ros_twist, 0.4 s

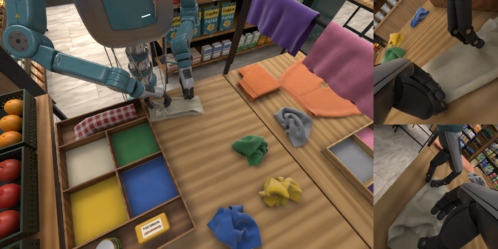R 417 -20 785, 2 9 -100, 17 98 9, 46, tips 15 16 124, 21 77 125, 4 77 125. L 397 125 765, 1 0 -100, -100 0 -1, 3, tips 15 -38 124, 21 -55 125, 4 -56 125. Base. Camera 891 -125 1379, -47 25 -85, 42 91 4

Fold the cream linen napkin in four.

right_twist: {linear: {x: -0.001, y: -0.004, z: -0.005}, angular: {x: 0.00, y: 0.00, z: 0.00}}
right_gripper: {position: 0.047}
right_thumb: {thumb_x: 0.000, thumb_y: 0.000, thumb_z: 0.000}
right_index: {index_x: 0.000, index_y: 0.000, index_z: 0.000}
right_middle: {middle_x: 0.000, middle_y: 0.000, middle_z: 0.000}
left_twist: {linear: {x: 0.001, y: 0.000, z: 0.002}, angular: {x: 0.00, y: 0.00, z: 0.00}}
left_gripper: {position: 0.003}
left_thumb: {thumb_x: 0.000, thumb_y: 0.000, thumb_z: 0.000}
left_index: {index_x: 0.000, index_y: -0.001, index_z: 0.003}
left_middle: {middle_x: 0.000, middle_y: 0.000, middle_z: 0.000}
cmd_vel: {linear: {x: 0.000, y: 0.000}, angular: {z: 0.000}}
